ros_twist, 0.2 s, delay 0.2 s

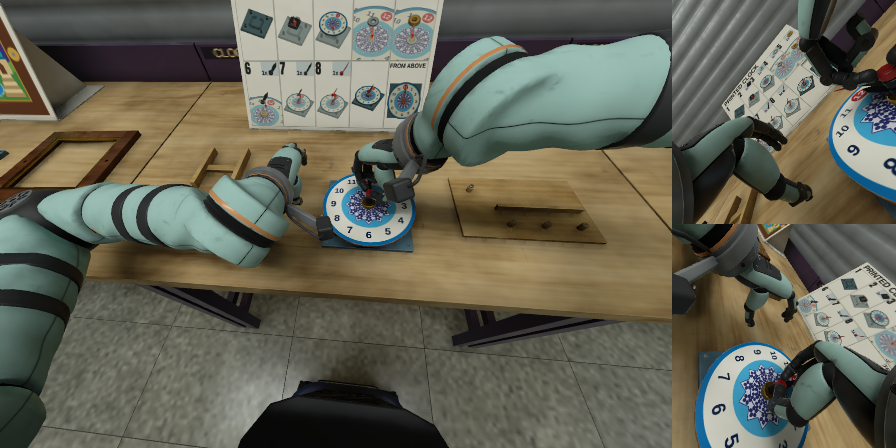R 511 -10 55, -6 4 -100, 78 63 -2, 2, tips 14 28 90, 15 49 92, 6 37 54. L 545 113 44, 45 1 -89, -89 -3 -45, 60, tips 13 -3 104, 18 -75 105, 4 -75 105. Base. Camera 267 10 335, 54 8 -83, 10 -99 -4

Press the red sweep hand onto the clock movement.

right_twist: {linear: {x: -0.003, y: 0.001, z: 0.001}, angular: {x: -0.01, y: 0.01, z: -0.05}}
right_gripper: {position: 0.000}
right_thumb: {thumb_x: 0.000, thumb_y: 0.000, thumb_z: 0.000}
right_index: {index_x: 0.000, index_y: 0.000, index_z: 0.000}
right_middle: {middle_x: 0.000, middle_y: 0.000, middle_z: 0.000}
left_twist: {linear: {x: 0.000, y: 0.000, z: 0.000}, angular: {x: 0.00, y: 0.00, z: 0.00}}
left_gripper: {position: 0.060}
left_thumb: {thumb_x: 0.000, thumb_y: 0.000, thumb_z: 0.000}
left_index: {index_x: 0.000, index_y: 0.000, index_z: 0.000}
left_middle: {middle_x: 0.000, middle_y: 0.000, middle_z: 0.000}
cmd_vel: {linear: {x: 0.000, y: 0.000}, angular: {z: 0.00}}
